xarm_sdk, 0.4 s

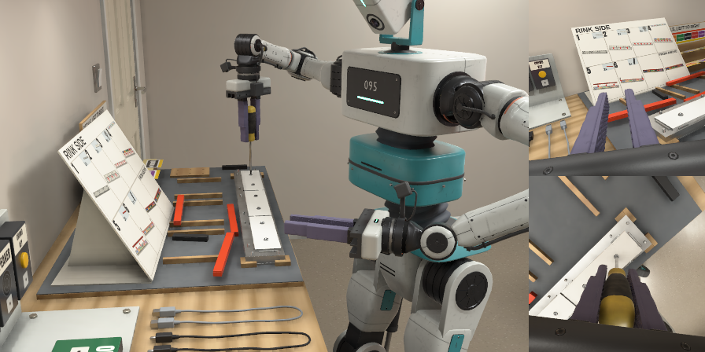R 265 -410 153, 0 0 -100, -96 -28 0, 29. L 465 213 130, 69 -72 0, -72 -69 0, 24. Base. Camera 972 1128 531, -42 -86 -28, -90 44 -1
right.set_servo_cartesian([264.9, -410.4, 152.9, 179.8, -0.1, -73.5])
right.set_gripper_position(192)
left.set_servo_cartesian([464.9, 213.2, 130.0, 175.7, -89.9, -41.7])
left.set_gripper_position(159)
base.move(0.0, 0.0, 0.0)

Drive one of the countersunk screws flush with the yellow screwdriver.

right.set_servo_cartesian([266.3, -409.0, 152.9, 180.0, -0.2, -36.4])
right.set_gripper_position(124)
left.set_servo_cartesian([465.5, 212.7, 129.9, 196.9, -89.9, -63.0])
